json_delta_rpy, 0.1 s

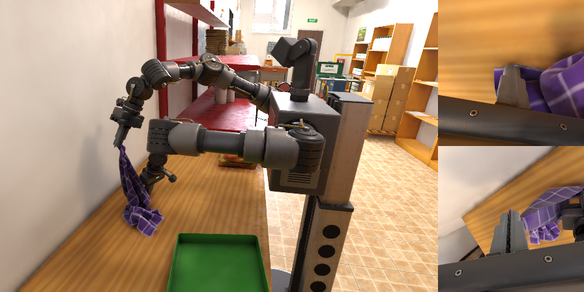R 674 96 1072, 34 28 -90, -31 -87 -39, 2. L 614 3 816, 32 -13 -94, 37 93 0, 0. Base. Camera 224 930 1414, 10 -93 -36, -99 -12 4

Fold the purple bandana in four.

{"right": {"grip": 0.00}, "left": {"position": {"x": -5.2, "y": -4.6, "z": 0.0}}}
